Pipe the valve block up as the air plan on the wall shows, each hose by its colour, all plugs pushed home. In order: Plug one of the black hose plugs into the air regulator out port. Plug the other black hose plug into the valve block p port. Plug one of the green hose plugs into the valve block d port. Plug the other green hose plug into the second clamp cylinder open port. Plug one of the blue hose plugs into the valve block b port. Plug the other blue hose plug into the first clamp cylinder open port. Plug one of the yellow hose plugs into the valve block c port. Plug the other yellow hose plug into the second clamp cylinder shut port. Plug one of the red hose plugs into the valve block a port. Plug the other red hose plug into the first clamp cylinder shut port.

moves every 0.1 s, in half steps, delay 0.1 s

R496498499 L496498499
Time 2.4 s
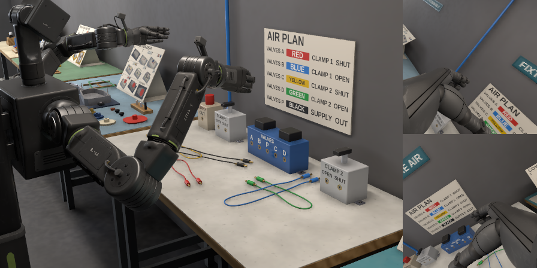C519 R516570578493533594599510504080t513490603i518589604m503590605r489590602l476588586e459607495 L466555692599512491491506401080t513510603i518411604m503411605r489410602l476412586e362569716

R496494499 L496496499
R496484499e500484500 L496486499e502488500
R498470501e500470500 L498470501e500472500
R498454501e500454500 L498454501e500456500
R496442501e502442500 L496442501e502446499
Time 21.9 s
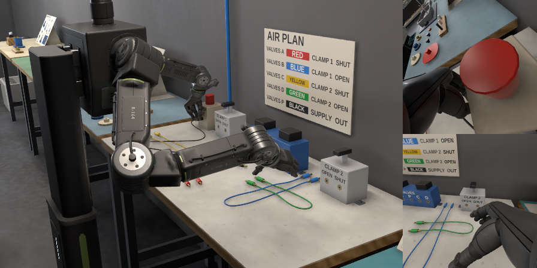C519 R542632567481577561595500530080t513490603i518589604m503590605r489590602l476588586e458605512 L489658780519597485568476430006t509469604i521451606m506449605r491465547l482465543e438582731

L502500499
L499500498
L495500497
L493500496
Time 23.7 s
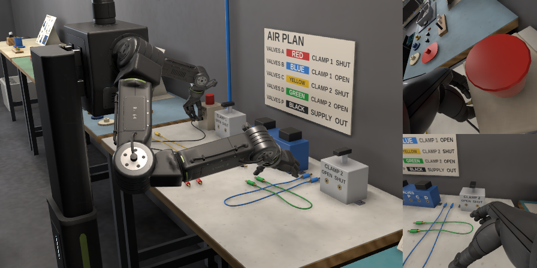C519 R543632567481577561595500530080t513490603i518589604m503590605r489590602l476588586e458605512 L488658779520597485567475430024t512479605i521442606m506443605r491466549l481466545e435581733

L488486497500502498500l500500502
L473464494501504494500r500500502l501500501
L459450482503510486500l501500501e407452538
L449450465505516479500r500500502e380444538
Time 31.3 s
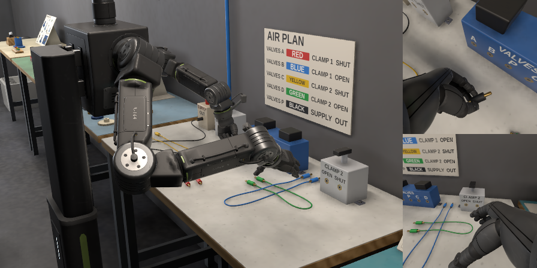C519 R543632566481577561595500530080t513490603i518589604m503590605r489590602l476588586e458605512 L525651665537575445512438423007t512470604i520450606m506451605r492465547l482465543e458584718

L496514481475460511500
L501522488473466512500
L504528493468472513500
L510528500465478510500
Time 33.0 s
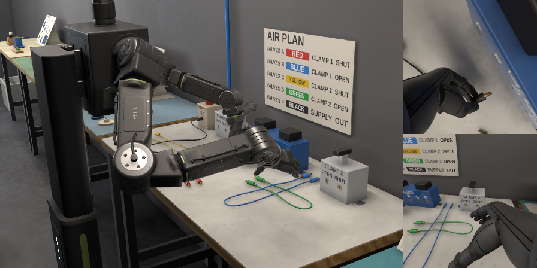C519 R543632566481577561595500530080t513490603i518589604m503590605r489590602l476588586e458605512 L537659667549559436542420458007t512470604i520450606m506451605r492465547l482465543e459592712

L530496519
L523496516
L520498513
L516498510
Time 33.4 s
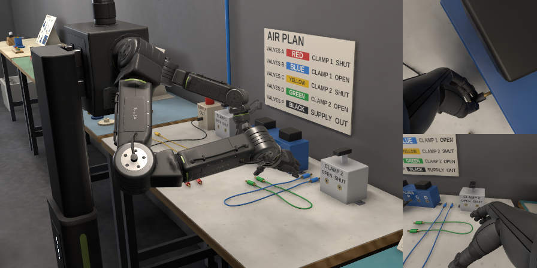C519 R543632567481577561595500530080t513490603i518589604m503590605r489590602l476588586e458605512 L542658670550559437543419459007t512470604i520450606m506451605r492464547l482465543e461592710

L517498508
L516498510
L516496510
L514496510
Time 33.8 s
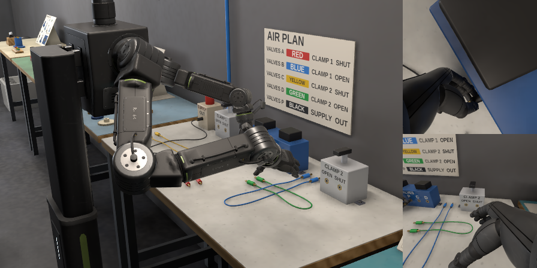C519 R543632566481577561595500530080t513490603i518589604m503590605r489590602l476588586e458605512 L544658671550559437543419459007t512470604i520450606m506450605r492464547l482465543e463591708

hold
hold
hold
L509498506
L514498510
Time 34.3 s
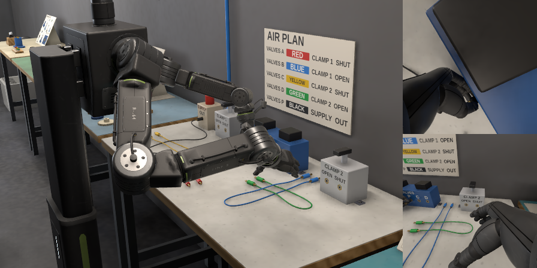C519 R543632566481577561595500530080t513490603i518589604m503590605r489590602l476588586e458605512 L545658671550559437543420459006t511469604i520450606m506450605r492464547l482465543e464591707

L518498510
L520496511
Lt504482493
hold
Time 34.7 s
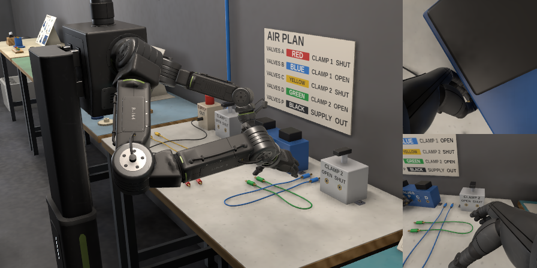C519 R542632566481577561595500530080t513490603i518589604m503590605r489590602l476588586e458605512 L546658672550559437543420459006t510469604i520449606m505449605r492464547l482465543e465591705

hold
hold
L507498506
L503498503
L500498502
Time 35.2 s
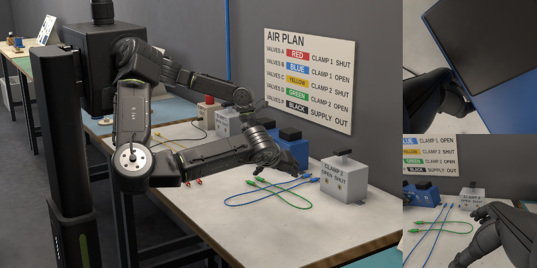C519 R542632566481577561595500530080t513490603i518589604m503590605r489590602l476588586e458605512 L546658672550559437543420459006t510468604i520449606m505449605r492464547l482465543e465591706

L498498500
L494500499
L492500498
L492500498
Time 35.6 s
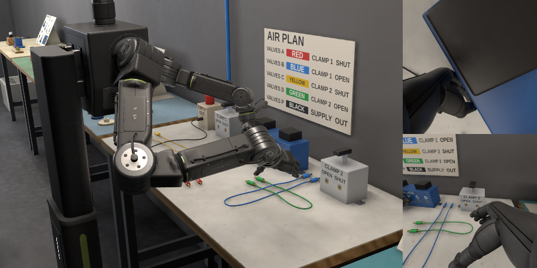C519 R543632567481577561595500530080t513490603i518589604m503590605r489590602l476588586e458605512 L546658672550559437543419459007t511469604i520449606m506450605r492464547l482465543e464591707

hold
Lt502485494i498510496m499507497
L494498499t502484494
Lt502482493i498511496m499508497
Lt502481493
hold
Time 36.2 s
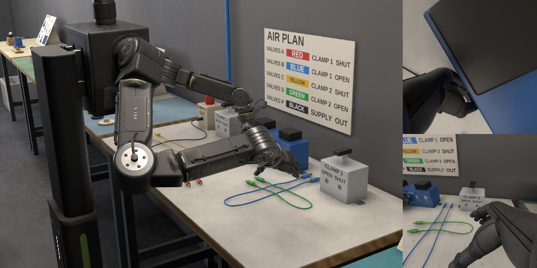C519 R543632567481577561595500530080t513490603i518589604m503590605r489590602l476588586e458605512 L546658672551559437543419459007t512469604i520449606m506450605r492464547l482465543e463591707

Ri501500500r500493501l500499501
Rm501500500r500468497l501483506
Ri502500500m502500500r501447475l505457499
Rr502456458l506448476
Rr501479463l504467460 Lt501482492
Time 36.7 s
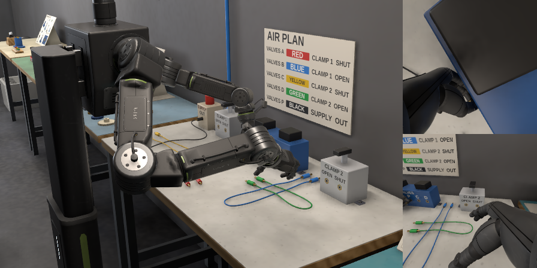C519 R543632567481577561595500530080t513490603i520589604m505590605r491537578l481543583e458605512 L546658672551559437543419459007t512469604i520449606m506450605r492464547l482465543e463591707

Rr501497481
Rr500500495l500501485
Rr500500498l500500496
R496500507493494503500t500505501i500492501m500494500r500500496l500500498 Lt500491497i499505498m499504498
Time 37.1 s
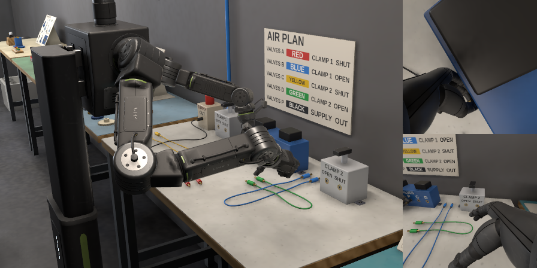C519 R543632567481577561595500530080t513489603i520589604m505590605r491533559l482533551e458605512 L546658672551559437543419459007t512469604i520449606m506450605r492464547l482465543e463591707

R498502518484486508500t500511501i500486501m500489500 Lt500500501i500501500m500501500
R499504529474478514500t500511501i500487500m500488500 L483490504502500499500t500501500i500499500m500499500e494490515
R500506535469474519500t500512500i500489500m500488500 L462474512508500500500t500501500i500498500m500498500
R501506537466472521500t500512500i500488500m500488500 L443460517517502498500t500501499m500498499
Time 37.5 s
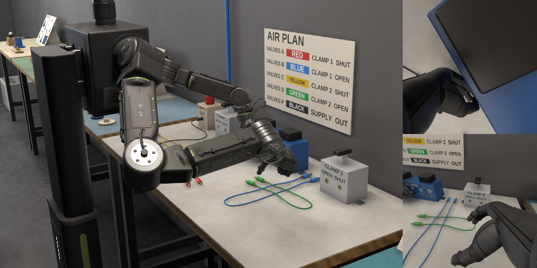C519 R543634570469581549591511539060t513502605i520573605m505576605r491534556l482533550e467600509 L543657672551560438542420458009t512470605i521448606m506448606r492464547l482465543e462590710

R501506537466470521500t500512500i500488500m500488500 L428454516526504494500t500506500i500495500m500495500r500501502l500500501
R503506542466470521500t500512500i500489500m500488500e616434496 L418454516533506489500t500508500i499495499m500494500r500502503l500501503
R503508542468470523500t500511500i500495500m500490500e622424504 L411458518537510484500t501507500m500496500r500502505l501502504
R502510544468472523500t500505500i500496500m500495500e619436520 L409464528536516480500r500500504l501501504
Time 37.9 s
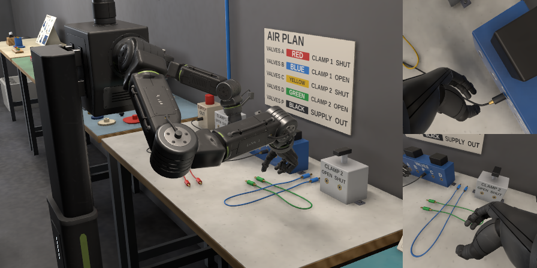C519 R543635577451583526580531551030t513517605i520560605m505561605r491534556l482533550e486590508 L531650676553567448537427443022t512478604i520443605m506443605r492466550l482466546e454585721

R501514548468474523500t500503500m500497500e607468542 L408470540534524477500r500500502l500500503
R500518562470474522500t500503499i500497499m500498499e595508568 L412474551528530478500r500500502l500500502
R500522580475474521500t501511497i499494498m500493498r500500498l500500499e590530587 L414478558523536479500
R498528602479476518500t500502500i500499500m500499500r500500499l501500500e590530599 L418482559521540482500r500500502l500500501
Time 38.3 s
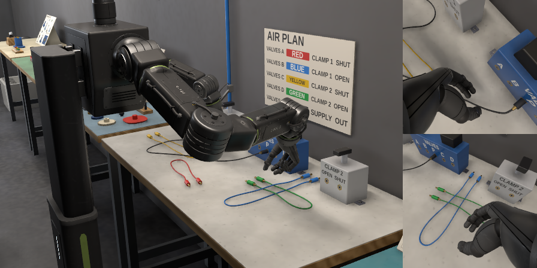C519 R543639585438578504567550555020t513523604i520555604m505556604r491534555l482533550e502589517 L517646683554569451517435426024t513479604i520442605m506442605r492466554l482467549e441580731

R499532619483480512500t500506499i500498500m500497499r500500499l501500499e588524607 L424484560518544486500l500500501
R499536627488484505500t499495501i501503501m500503501r500500501l500500501e578514607 L429484559517546488500
R499540627493488496500e565508600 L430484560515546489500r500500501
R495538618499492485500e551498582 L433484558515546487500
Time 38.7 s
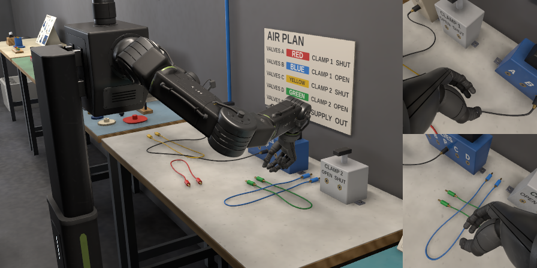C519 R543645605433574491557559557021t512523604i520556605m505557605r491533555l482533550e516592534 L505643693546570446492442419024t513479604i520442605m506442605r492466555l482467550e424574738

R495536600506496475500e534496555 L433484556515546487500
R491532580511500463500e516500528 L434484554515546487500
R492528560516502459500 L436486553513546487500
R491522547517502455500 L438486553513546487500
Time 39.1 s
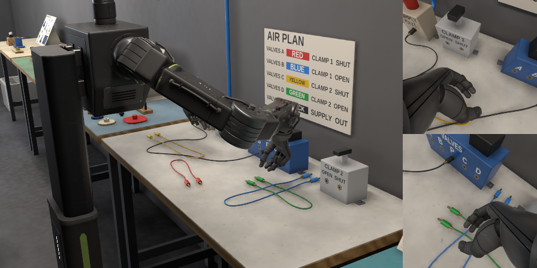C519 R543651620447584493565547560024t512521604i520557605m505557605r491533556l482533550e520592541 L494641703536572441467451420024t513479604i520442605m506442605r492466555l482467550e408568740

R491520539519504453500 L438486553514546485500
R490516533520504451500 L438486553514546485500
R489516530520502451500 L440486554514546483500
R490516526517502453500 L441486552516544483500
